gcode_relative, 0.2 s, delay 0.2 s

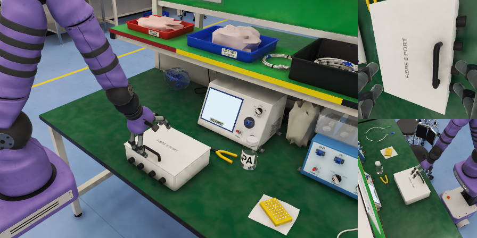R 444 -119 898, 45 0 -89, -89 0 -45, 110, tips 18 -63 147, 18 63 147, -18 63 147, -18 -63 147. Camera -105 -730 1504, 63 56 -54, 67 -75 0

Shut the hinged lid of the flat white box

G91 G1 X-1.9 Y-0.7 Z7.8 A-0.2 B0.4 C-0.1 S109.9
